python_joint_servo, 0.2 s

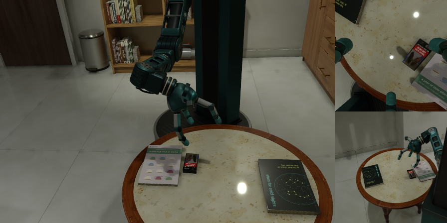R joints -34 42 59 66 -101 97, 401 413 622, -28 32 -91, 59 -68 -42, 121, tips 0 -69 153, 59 34 153, -59 34 153. Torso joints 387. Camera 938 1012 1171, -50 -70 -52, -79 61 -7
arm.servo_j([-0.598, 0.727, 1.022, 1.156, -1.754, 1.686])
arm.gripper.move(0.121)
arm.move_thumb(0.000, -0.069, 0.153)
arm.move_index(0.059, 0.034, 0.153)
arm.move_middle(-0.059, 0.034, 0.153)
torso.move(0.387)

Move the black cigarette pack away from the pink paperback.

arm.servo_j([-0.598, 0.729, 1.036, 1.159, -1.760, 1.701])
arm.move_index(0.060, 0.034, 0.153)
arm.move_middle(-0.060, 0.034, 0.153)
torso.move(0.360)
